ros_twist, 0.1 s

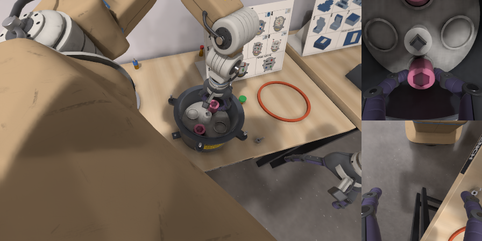R 398 -93 128, 0 0 -100, 0 100 0, 126, tips 0 -74 146, 0 74 147. L 360 270 98, 13 6 -99, -42 91 0, 36, tips 0 26 146, 0 -26 146. Base. Head 55 60. Camera 60 56 587, 28 41 -87, 82 -57 0

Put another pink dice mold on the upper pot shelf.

right_twist: {linear: {x: 0.000, y: 0.000, z: 0.000}, angular: {x: 0.00, y: 0.00, z: 0.00}}
right_gripper: {position: 0.126}
right_thumb: {thumb_x: 0.000, thumb_y: 0.000, thumb_z: 0.000}
right_index: {index_x: 0.000, index_y: 0.000, index_z: 0.000}
left_twist: {linear: {x: 0.004, y: 0.003, z: -0.022}, angular: {x: 0.00, y: 0.00, z: 0.00}}
left_gripper: {position: 0.021}
left_thumb: {thumb_x: 0.000, thumb_y: 0.000, thumb_z: 0.000}
left_index: {index_x: 0.000, index_y: 0.000, index_z: 0.000}
cmd_vel: {linear: {x: 0.000, y: 0.000}, angular: {z: 0.00}}
head: {pan: 0.00, tilt: 0.00}
